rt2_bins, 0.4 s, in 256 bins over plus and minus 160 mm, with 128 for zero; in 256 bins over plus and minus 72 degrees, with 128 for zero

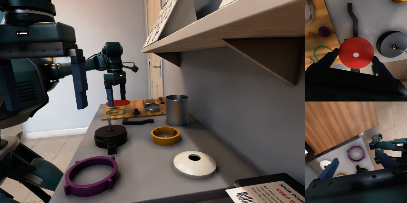R 331 -394 220, 0 0 -100, -98 21 0, 110. L 424 38 112, 0 0 -100, -42 -91 0, 102. Base. Camera 466 -706 286, 14 96 -25, 99 -16 -4

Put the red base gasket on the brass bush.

0 128 128 128 128 128 128 0 114 51 145 128 128 111 41 128 128 128
